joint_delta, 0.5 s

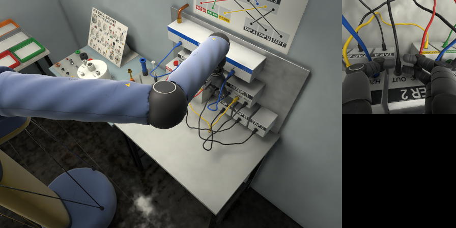R joints 85 49 -100 77 -62 1 26, 919 -435 1023, 20 13 -97, -5 99 12, 14, tips 0 -19 158, 15 17 160, -15 17 160. Torso joints 923. Base. Camera 254 -969 1961, 35 49 -80, 76 -64 -6

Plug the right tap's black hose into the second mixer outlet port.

R490512508513522495507501t500500501i500500500m500500500
